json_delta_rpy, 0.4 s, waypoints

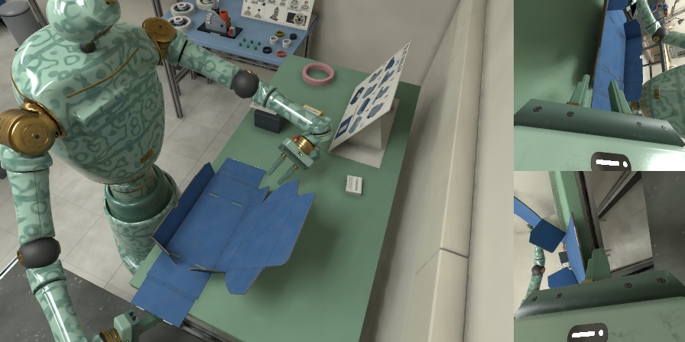R 492 -367 752, 33 84 -43, 5 -47 -88, 0. L 571 146 859, -32 -80 -51, -79 -7 61, 36. Base. Camera 859 -461 1726, -32 54 -78, 87 50 -1

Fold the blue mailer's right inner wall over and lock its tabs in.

{"right": {"position": {"x": 0.0, "y": -0.1, "z": 0.0}, "rotation": {"roll": 0.1, "pitch": 0.0, "yaw": 0.0}}, "left": {"position": {"x": 7.4, "y": 2.2, "z": -4.6}, "rotation": {"roll": 0.2, "pitch": 1.7, "yaw": 0.4}}, "base": {"forward": 0.1, "left": 0.0, "turn_left": 0.0}}
